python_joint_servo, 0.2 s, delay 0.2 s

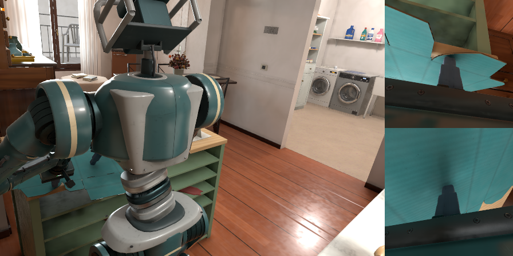R joints 35 19 -49 83 40 -63 46, 532 -41 20, 35 38 -86, 0 91 41, 0. L joints 29 39 -65 112 14 -75 67, 439 150 18, 53 0 -85, 0 100 0, 0. Torso joints 455. Base. Camera -579 383 663, 69 -63 -36, -65 -76 10
right.servo_j([0.605, 0.325, -0.858, 1.444, 0.703, -1.106, 0.804])
right.gripper.move(0.000)
left.servo_j([0.510, 0.684, -1.131, 1.956, 0.241, -1.308, 1.164])
left.gripper.move(0.000)
torso.move(0.455)
base.move(0.000, 0.000, 0.000)

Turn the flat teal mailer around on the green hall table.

right.servo_j([0.613, 0.316, -0.858, 1.424, 0.707, -1.102, 0.796])
left.servo_j([0.542, 0.685, -1.134, 1.841, 0.182, -1.170, 1.158])
